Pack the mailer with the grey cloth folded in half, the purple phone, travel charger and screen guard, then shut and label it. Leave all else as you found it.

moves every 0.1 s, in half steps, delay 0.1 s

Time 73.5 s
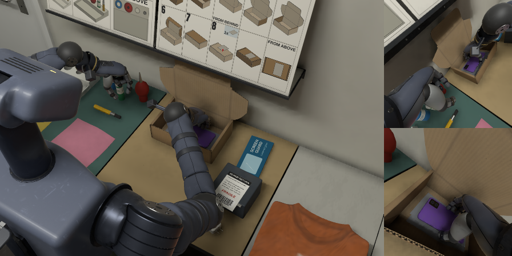C549 R497779486500600501550500586061t515511625i521585625m504588624r488582622l472587609e506741387 L442744498512599493414507450016t515475624i515432625m507457574r490460566l479461560e341709462

Rm500490500r500497500l500496500
hold
Rr500497500
hold
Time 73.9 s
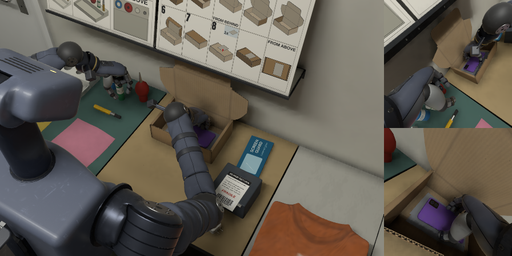C549 R497779486500600500550500586060t515511625i521584626m505588625r488579622l472581609e506741387 L442744498512599493414506450016t515475624i515432625m507457574r490460566l479461560e341709462

Rt501518498i499488499m500493499r500498500
Rt500507500i500495500m500497500r500501500
Rt500499500i500501500m500501500r500502500l500501500
R501500498t500498500i500502500m500502500r500504500l500502500
Rt500499500r500502500
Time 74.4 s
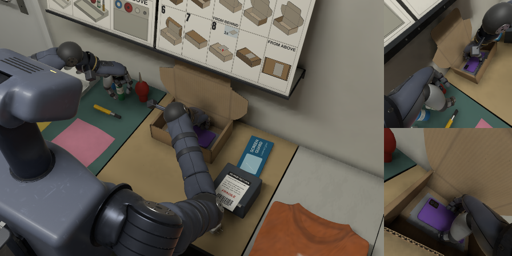C549 R497779486500600500550500586062t515509625i521585626m505588625r488578621l472582609e506741387 L442744498512599493414506450016t515475624i515432625m507457574r490460566l479461560e341709462

R500498500t500498500i500503500m500503500r500503500l500502500
R500494500t500496500i500504500m500504500r500504500l500504500
R500488500t500489500i500511500m500508500r500516500l501512498
R500484500i500508500m500505500
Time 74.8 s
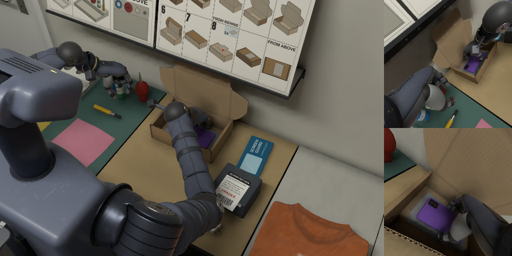C549 R497778486500600500551500586070t515506625i521589626m504592625r488583621l472586609e506741387 L442744498512599493414506450016t515475624i515432625m507457574r490460566l479461560e341709462

R500474500
R501462498l500503499
R499456497
R498454496
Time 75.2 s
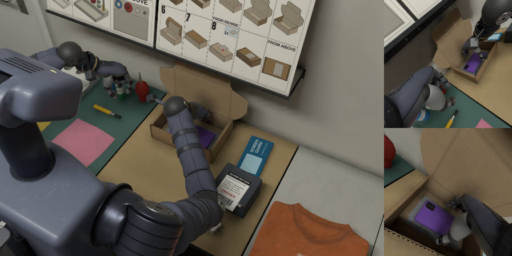C549 R497772486500600500551500586084t515497625i521596626m504596625r488596621l473596607e507740388 L442744498512599493414506450016t515475624i515432625m507457574r490460566l479461560e341709462

R499454490
R499454486498504499500
R500462484
R497472485500504500500
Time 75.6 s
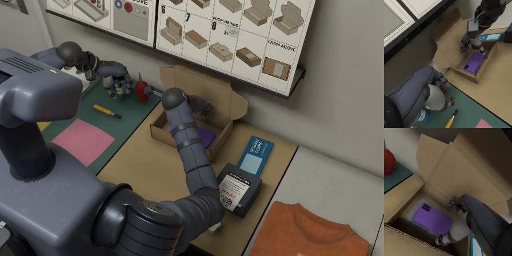C549 R497762483500600500552500585084t515497625i521596626m504596625r488596621l473596606e508739389 L442744498512599493414506450016t515475624i515432625m507457574r490460566l479461560e341709462

R499486490
hold
hold
R497496482t500499500r500501500
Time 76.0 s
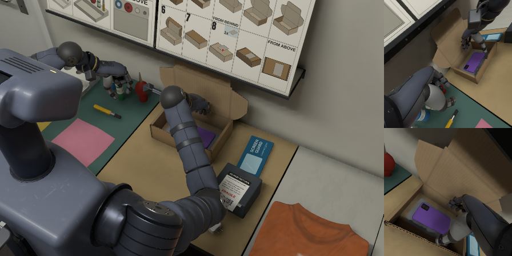C549 R497759482500600500553500585084t515497625i521596626m504596625r488596621l473596606e509739389 L442744498512599493414506450016t515475624i515432625m507457574r490460566l479461560e341709462

R493494459500502500500i500502500m500502500r500502500l500502499
R491494435501506498500e514522460
R492492417501506498500t500498500i500502500m500503500r500503500l500503499e528520452
R494492411501506498500e529518445
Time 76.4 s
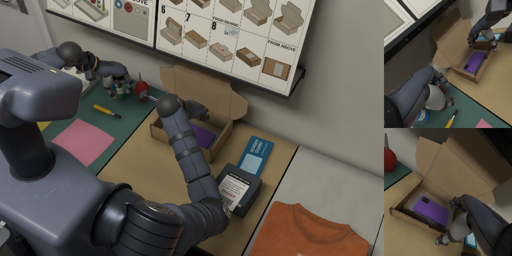C549 R495758471501600501555499583087t515496625i521598626m504598625r488598621l473597606e511742384 L442744498512599493414506450016t515475624i515432625m507457574r490460566l479461560e341709462

R495494412500506500500t501498500i500502500m500502500r500502500l499503499e520520445
R499496414500506500500e514520444
R502498413501506498500t500498500i500502500m500502500r500502500l500502499e513518441
R503498414501508498500e514516439
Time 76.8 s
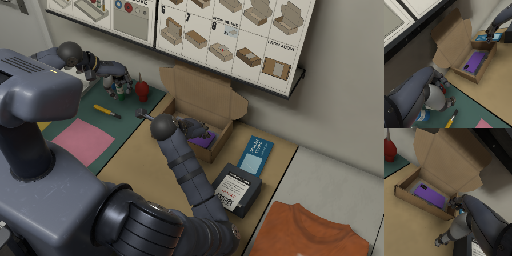C549 R494756452502600502559497581091t515494625i522600626m504600625r488600621l472599605e516746371 L442744498512599493414506450016t515475624i515432625m507457574r490460566l479461560e341709462

R506498413500508500500t500498499i499502500m500502500r500502500
R509502413500508500500
R511504414498508499500t500498499m500502500r500502500l500501499
R514504416498508499500t500498500i500501500
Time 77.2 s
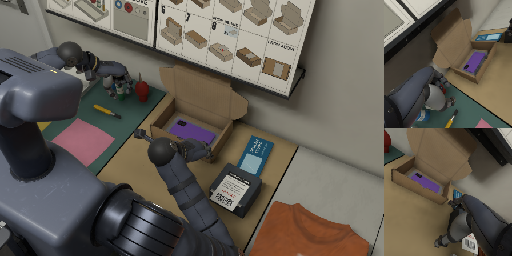C549 R496756432502600504564496577095t515492624i521602625m504602625r488603621l472601604e519749356 L442744498512599493414506450016t515475624i515432625m507457574r490460566l479461560e341709462

R519506414500508500500t500498500i500503499m500502500r500502500l500502499
R522508418501508498500e525488417
R515506446e519488447
R507504481498502499500e506494482
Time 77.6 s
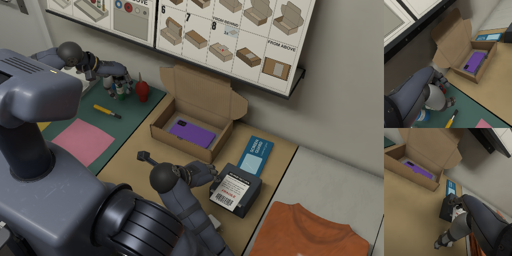C549 R500757414504600504568494573096t515489624i521604625m504604625r488605622l472602603e523749338 L442744498512599493414506450016t515475624i515432625m507457574r490460566l479461560e341710462

R500502500
hold
hold
hold
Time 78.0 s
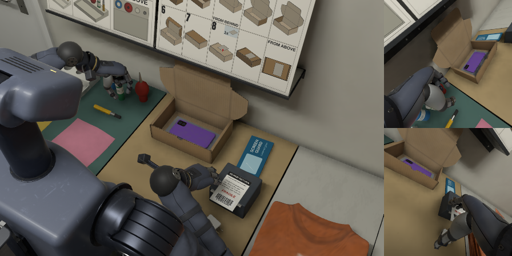C549 R500758414504600503569495573096t515490624i521605625m504604625r488605622l472603603e524748336 L442744498512599493414506450016t515475624i515432625m507457574r490460566l479461560e341709462

Rm500494500r500499500
Rt500499500i498501500m500475495r500481500l500492504
Ri496501499m500450476r501449486l503464505
Rt500498499i495501499m502450455r502440457l507440485
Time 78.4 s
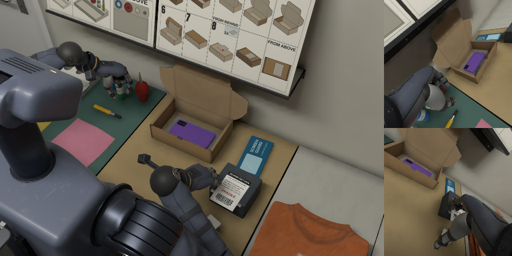C549 R500758414504600503569495573091t515489623i519605624m504585622r488591622l472597606e524748336 L442744498512599493414506450016t515475624i515432625m507457574r490460566l479461560e341709462

Rt500499500m503471461r502462448l506450459
Rm501491479r501488466l503476457
Rm500498493l500497473
Rm500499495r500500498l500500492
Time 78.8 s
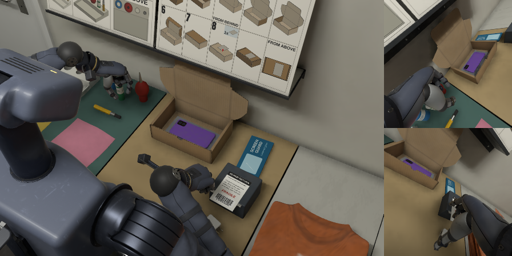C549 R500758414504600503569495573071t515488623i515603625m506544579r490540570l478538566e524748336 L442744498512599493414506450016t515475624i515432625m507457574r490460566l479461560e341709462

Rt500501500i500501499r500500498l501500498
R501500498r500500498l501500498
Rr500500498l500501498
Rr500500498
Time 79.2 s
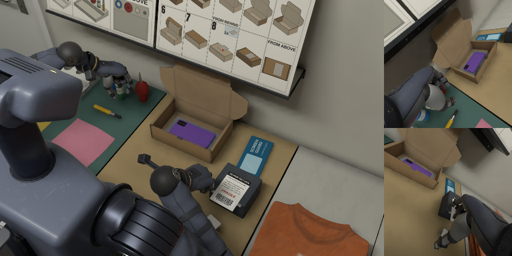C549 R500758413504600503569495573068t515489623i515600625m506543575r490540568l479538561e524748336 L442744498512599493414506450016t515475624i515432625m507457574r490460566l479461560e341709462

hold
Rr500501499
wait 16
R500502500 L500498500
Re500492493 L500494500e500494500
Re500484488 L500486500e500484500
Re500476484 L500478500e500478500
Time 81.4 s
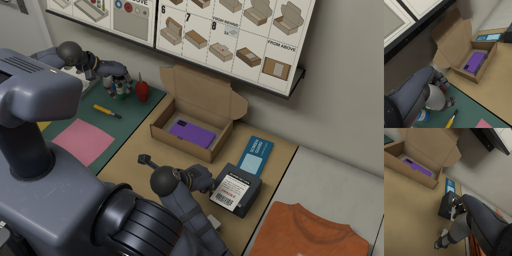C549 R500758414504600503569495573067t515489623i515600625m506543575r490540566l478539560e524747335 L442743498512599493414506450016t515475624i515432625m507457574r490460566l479461560e341709462

R501502498e499472481 L500472500e500472500
Re499466478 L501468498e500468500
Re497462477 L500464500e500464500
Re496460479 L500462500e500462500
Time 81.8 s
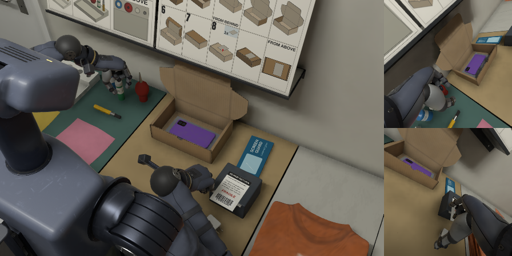C549 R500758413504600503569495573067t515489623i515600625m506543575r490540566l478539560e524741331 L442737498512599493414506450016t515475624i515432625m507457574r490460566l479461560e341703462

Re497460482 L500462500e500462500
Re498460483 L500462500e500462500
R500500500e497462485 L500466500e500464500
Re497466489 L500470500e498470499
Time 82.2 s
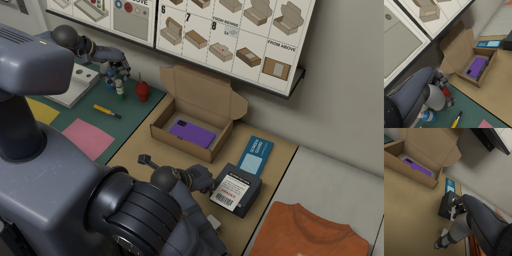C549 R500758413504600503569495573067t515489623i515600625m506543575r490540566l478539560e523732327 L442729498512599493414507450016t515475624i515432625m507457574r490460566l479461560e341694462

Re498474492 L498476499e498476499
R500498500e499482495 L500482500e500482500
Re498490496 L500490500e500490500
hold
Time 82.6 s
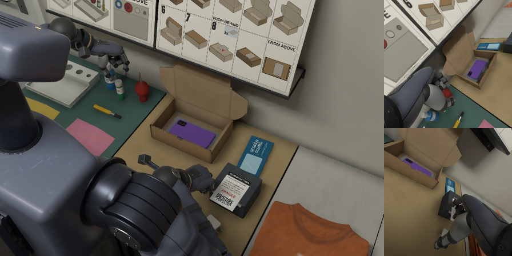C549 R500758413504600503569495573067t515489623i515600625m506543575r490540566l478539560e522726325 L442723498512599493414506450016t515475624i515432625m507457574r490460566l479461560e341689462

hold
hold
hold
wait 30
R505500480500502500500t500510501i500496500
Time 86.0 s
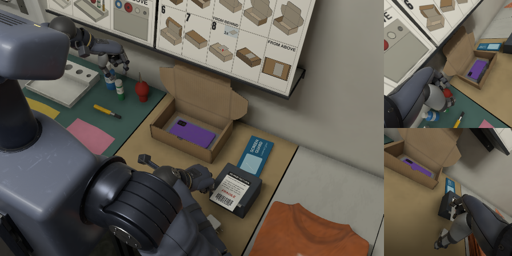C549 R500758413504600503569495573068t515489623i515601625m506543575r490540566l478539560e522726325 L442723498512599493414506450016t515475624i515432625m507457574r490460566l479461560e341688462

R508500458i500496500
R510502443500504500500t500508501i500498500
R512504435502506501500i500503498
R513508441500506500500i500504498
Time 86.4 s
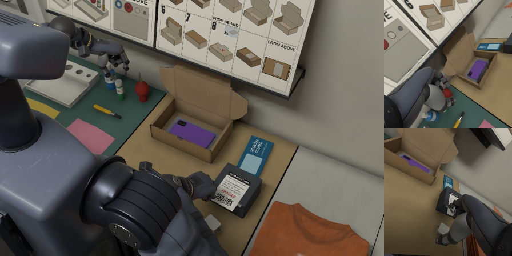C549 R502758406504600503570495571054t515499624i515593627m506543575r490540566l478539560e524723317 L442723498512599493414506450016t515475624i515432625m507457574r490460566l479461560e341688462

R514510455501506498500t500501500i500504498
R513516473t500503500i500505499l501500499 L500500500
R511524488500502500500t500510501i500499500m500500497r500500497l501500497e510484487
R511534497t500502500i500501498m500501500r500499500l501500500e506494497
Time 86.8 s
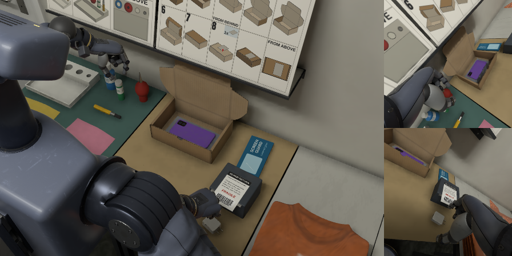C549 R505761395504600504573494568053t515501625i515594627m506543575r490540566l479539560e527716307 L442723498512599493414507450016t515475624i515432625m507457574r490460566l479461560e341688462

R509540501i500499500m500500501r500500501l500500501e499498497
R506538501t500506500i500499501m500500499r500501500l500500501e497502498
R503534502t500499499i500500499m500500501r500500501e496504500
R502530501i500501499m500500501
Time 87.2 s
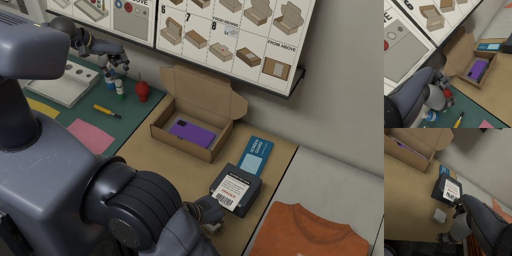C549 R507769395504600504573494568049t515505625i515594627m506544574r490540566l479539560e527715306 L442723498512599493414506450016t515475624i515432625m507457574r490460566l479461560e341688462

R502526501i500502498m500500501
R500520500t500498500i500498499
R500514500i500496500
hold
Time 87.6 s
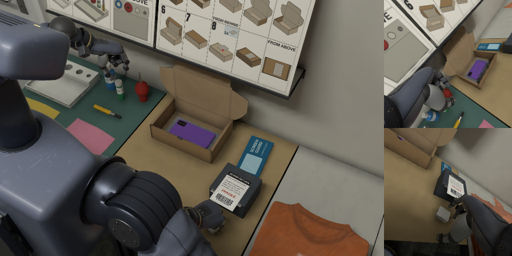C549 R507775396504600504573494568050t515503624i516593625m506544574r490540567l479539559e526716306 L442723498512599493414506450016t515475624i515432625m507457574r490460566l479461560e341688462

hold
hold
R502502501
R502506504
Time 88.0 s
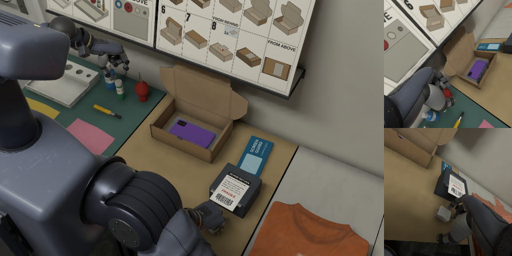C549 R507775396504600504573494568049t515503624i516590626m506544574r490540567l479539559e526716306 L442723498512599493414506450016t515475624i515432625m507457574r490460566l479461560e341688462

R503508506
R502510504
R502510504
R502510504
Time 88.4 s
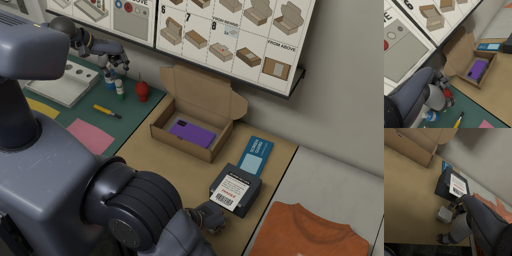C549 R508778397504600504573494568049t515503624i516590626m506544574r490540567l479539559e525717306 L442723498512599493414506450016t515475624i515432625m507457574r490460566l479461560e341688462

R502508504
R503508502
R503510502
R503510502
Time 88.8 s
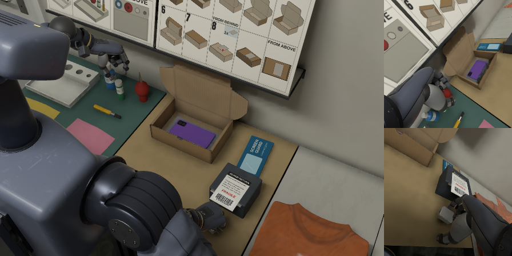C549 R508780397504600504573494568049t515503624i516590626m506544574r490540567l479539559e525718307 L442723498512599493414506450016t515475624i515432625m507457574r490460566l479461560e341688462

R502510501
hold
hold
hold
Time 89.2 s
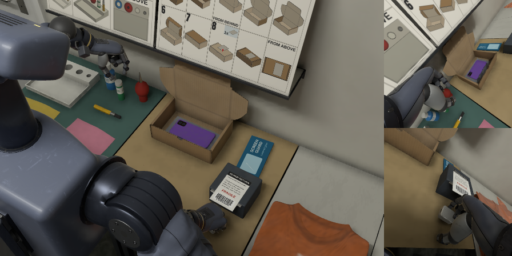C549 R509781398504600504573494568049t515503624i516590626m506544574r490540567l479539559e524718307 L442723498512599493414506450016t515475624i515432625m507457574r490460566l479461560e341688462

R500502500t500505500i500496500
R502502501497500501500t500510500i500492500
R503502502496500502500t500503500i500499500r500500499
R502502504t500507500i500495500m500500498r500501498l500500499
R502502504499500502500t500511499i500489499m500500497r500500497l500500497
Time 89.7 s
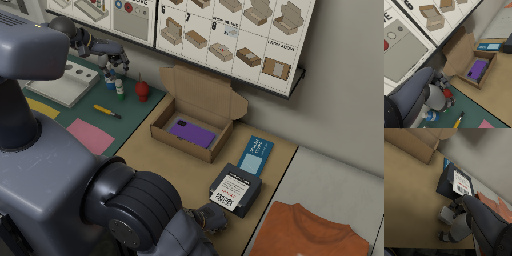C549 R509782398503600502573496568040t515509624i515586626m506544574r490540566l479539559e525718308 L442723498512599493414506450016t515475624i515432625m507457574r490460566l479461560e341688462

Ri500490499m500500497r500500497l501500497
R502500501t501514499i501488499m500500497r500500497l501501497
R502500501t501513498i501488498m500500497r500500497l501501498
Rt500509499i500491499m500500497r500500497l500500498
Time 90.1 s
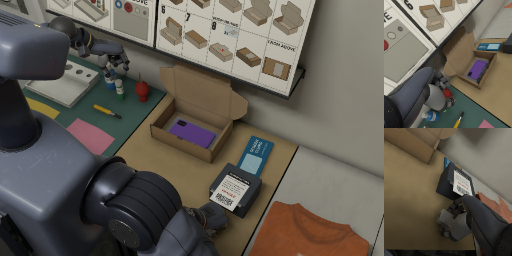C549 R509782398502600502573497568020t515523623i516572625m506544570r490540562l479540556e525718308 L442723498512599493414506450016t515475624i515432625m507457574r490460566l479461560e341688462

Rt500510498i500490498m500500497r500500497l500500498
Rm500500497l500500498
Rt501512498i502488498m500500497r500501497l500501498
Rm500500497l500501498
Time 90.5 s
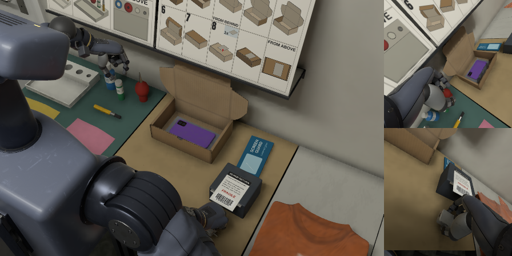C549 R509782398502600502573497568018t515524623i515571625m506544566r490540559l479540553e525718308 L442723498512599493414506450016t515475624i515432625m507457574r490460566l479461560e341688462

Rt501513498
Ri501487497m500501498r500501499l500501499
R498498499
R498492496
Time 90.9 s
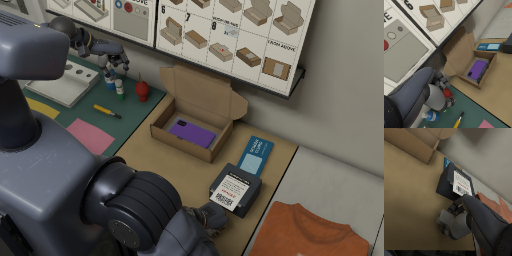C549 R509782398502600502573497568018t515525624i516571625m506544563r490541557l478541551e525718308 L442723498512599493414506450016t515475624i515432625m507457574r490460566l479461560e341688462

R494484494r499501499
R491478495
R489472498
R486468504498498499500e505500507
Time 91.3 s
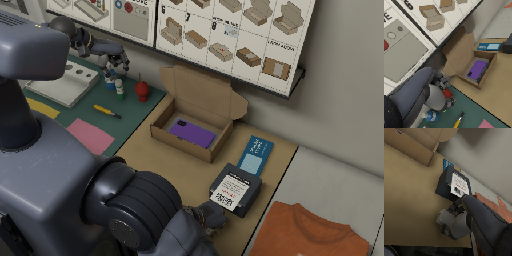C549 R508778397502600502573497568018t515525624i515571625m506545563r490542556l478542551e525718308 L442723498512599493414506450016t515475624i515432625m507457574r490460566l479461560e341688462

R479466513498496499500e502508517
R467462525500494500500
R456462532499492502500
R451464537499492502500
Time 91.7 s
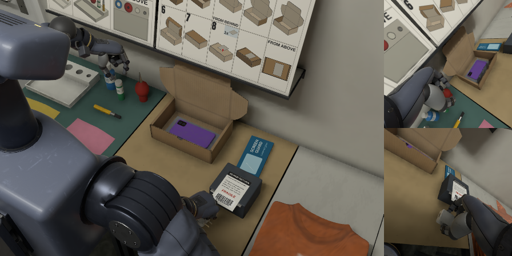C549 R502770401502600502571497571018t515525624i515571625m506545563r490542556l478542551e524720311 L442723498512599493414506450016t515475624i515432625m507457574r490460566l479461560e341688462

R455470546500492500500
R464474555500492500500
R472476565500492500500e481528572
R477476577500492500500e484524583
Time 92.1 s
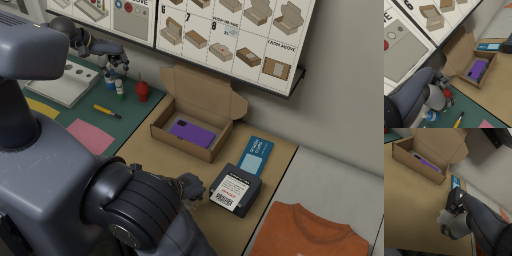C549 R493763412502600502566497575018t515525624i515571625m506545563r490542556l478542551e518728322 L442723498512599493414506450016t515475624i515432625m507457574r490460566l479461560e341688462

R482478587500492500500
R488480592500492500500
R493482593500492500500
R496488590502492501500
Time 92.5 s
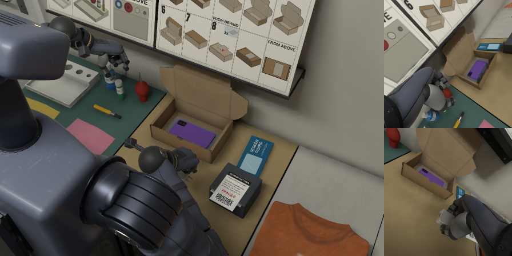C549 R489759432502600501561498579018t515525624i515571625m506545563r490542556l478542551e514732342 L442723498512599493414506450016t515475624i515432625m507457574r490460566l479461560e341688462

R500492588502492501500e494492575
R503494583502494501500e496488571
R506498582502494501500
R509502584502494501500
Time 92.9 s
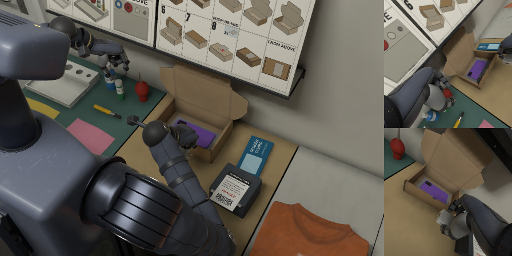C549 R489757451502600501557498582018t515525624i515571625m506545563r490542556l478542551e512731359 L442723498512599493414506450016t515475624i515432625m507457574r490460566l479461560e341688462

R513504586500494500500
R517504586500494500500
R519506580503496499500
R519508571503496499500
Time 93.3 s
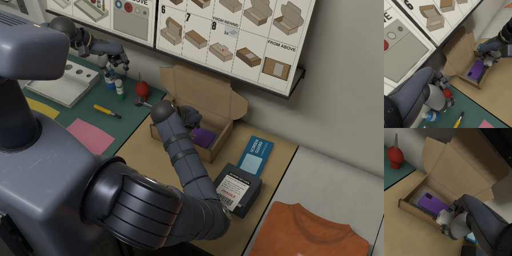C549 R492758470502600501553498585018t515525624i515571625m506545563r490542556l478542551e509727373 L442723498512599493414506450016t515475624i515432625m507457574r490460566l479461560e341688462

R519512559502494501500
R518516545e501480531
R515524534
R513536526
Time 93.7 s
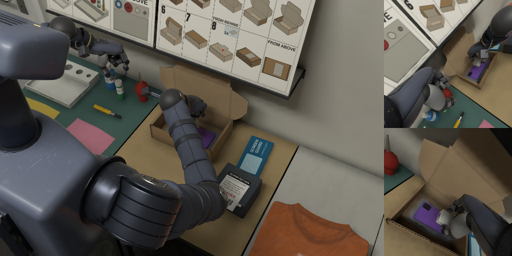C549 R496761483501600501551498586018t515525624i515571625m506545563r490542556l478542551e508722383 L442723498512599493414506450016t515475624i515432625m507457574r490460566l479461560e341688462

R509544517
R505542507
R502538501
R501534498
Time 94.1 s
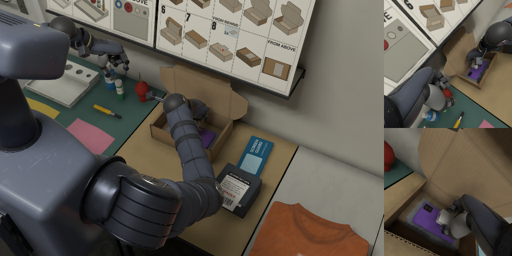C549 R498771486501600501551498586018t515525624i515571625m506545563r490542556l478542551e506721385 L442723498512599493414506450016t515475624i515432625m507457574r490460566l479461560e341688462

R501530498
R498522499
R498512499
R500504500
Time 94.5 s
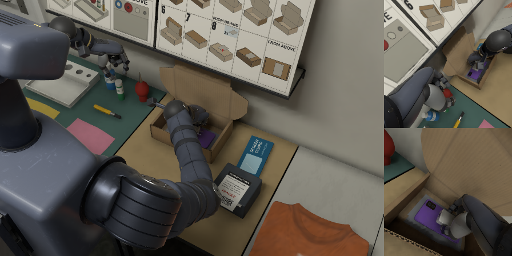C549 R498776486501600502551498586018t515525624i515571625m506545563r490542556l478542551e504722385 L442723498512599493414506450016t515475624i515432625m507457574r490460566l479461560e341688462

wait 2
R500500500
R500502500
R500504500t500513497r500501500
R500506500501498498500
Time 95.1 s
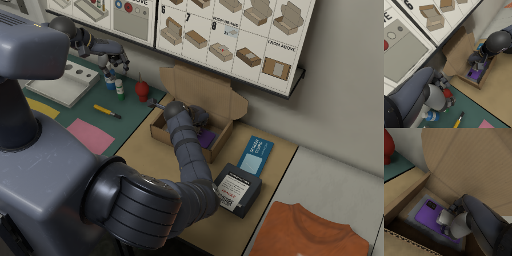C549 R498777486501600502551498586018t515525624i515571625m506545563r490542556l478542551e504722385 L442723498512599493414506450016t515475624i515432625m507457574r490460566l479461560e341688462

R500506500
R500506500
R498506499
R499508497
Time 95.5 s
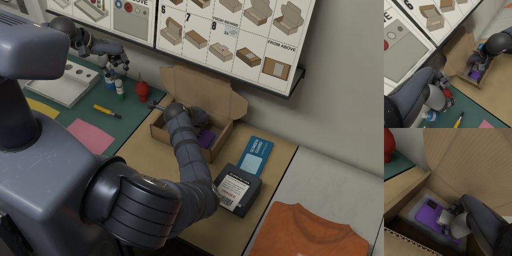C549 R498778486502600502550497587018t514525624i515571625m506545563r490543556l478542551e503722385 L442723498512599493414506450016t515475624i515432625m507457574r490460566l479461560e341688462

R500500500
hold
R502500501
hold
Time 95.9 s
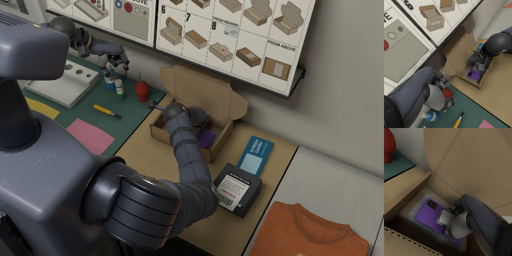C549 R498778486502600502550497587018t514525624i515571625m506545563r490543556l478542551e503722385 L442723498512599493414507450016t515475624i515432625m507457574r490460566l479461560e341688462

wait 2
R501500498
hold
Rt501507499i501493499
Rt500501500i500499500
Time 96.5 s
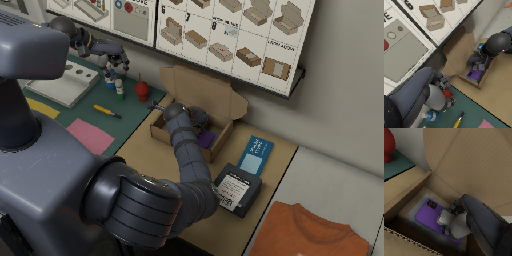C549 R498778486502600502550497587018t514525624i515571625m506545563r490543556l478542551e503723385 L442723498512599493414506450016t515475624i515432625m507457574r490460566l479461560e341688462

Rt500499500i500501500
Rt500498500i500502500
Rt500496500i500503500
Rt500496500i500503500
